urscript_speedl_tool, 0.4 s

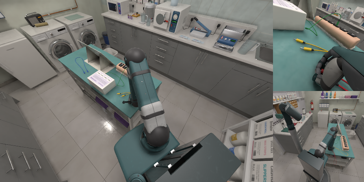R -74 817 490, -34 94 3, 9 0 100, 0, tips 18 38 105, 20 51 107, 7 45 62. Base. Head -31 53. Camera 812, 0 80 60, 100 0 0

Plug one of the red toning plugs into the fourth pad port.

speedl(in_tool([0.064, 0.002, 0.020, 0.05, 0.00, -0.13]), a=5)
rq_move(255)
set_thumb([0.000, 0.000, 0.000])
set_index([0.000, 0.000, 0.000])
set_middle([0.000, 0.000, 0.000])
set_base([0.000, 0.000, 0.000])
set_head([0.00, 0.00])
